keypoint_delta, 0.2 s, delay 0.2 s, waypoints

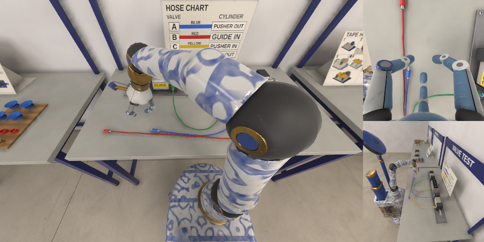R -188 395 368, -31 94 13, 48 4 88, 44, tips 0 -30 147, 26 15 146, -26 15 147. Base. Head 0 53. Camera 505, 0 79 61, 100 0 0

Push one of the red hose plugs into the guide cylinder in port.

R403510479505499473483501491t500500500i500501500m500500500 B500500500
